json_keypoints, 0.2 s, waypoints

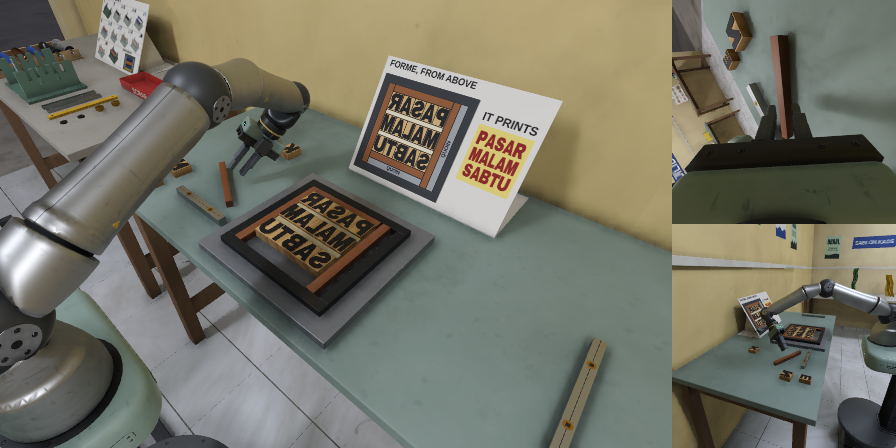R 563 280 51, -61 35 -71, 62 -36 -70, 22. Base. Camera 112 -468 587, 56 51 -66, 67 -74 -1
{"arm": {"points": [636.2, 237.2, 136.9, 550.5, 287.0, 66.1, 576.2, 272.1, 36.8]}, "base": [0.0, 0.0, 0.000]}

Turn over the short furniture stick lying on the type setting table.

{"arm": {"points": [613.3, 249.2, 159.0, 540.4, 291.2, 69.5, 578.7, 268.9, 42.8]}}
